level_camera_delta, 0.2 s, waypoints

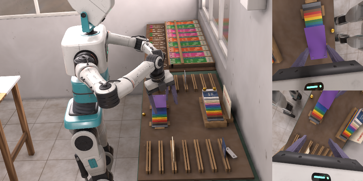R 82 848 1458, 18 97 15, 93 -22 31, 100. L 61 956 1736, 0 100 0, -100 0 5, 79. Base. Camera 1039, -3 46 89, 100 7 0

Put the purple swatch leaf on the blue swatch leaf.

L501515500500500500490 B500500500
